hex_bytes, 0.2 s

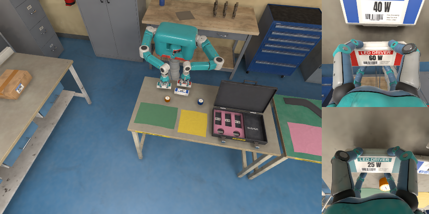R 40 1297 1191, 0 100 0, 63 0 -78, 72, tips 0 -44 123, 43 0 123, 0 41 123, -40 0 123. L 241 1301 1221, 1 100 0, -84 0 -54, 73, tips 0 45 123, 43 0 123, 0 -41 123, -39 0 123. Base. Camera 1360, 0 82 58, 100 -1 0

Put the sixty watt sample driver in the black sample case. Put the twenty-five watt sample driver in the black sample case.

7F777970B7FF80169A8A580080080080080080080D80080080080080078C8286308008008008B1800800800800800800800800800800800800800800800
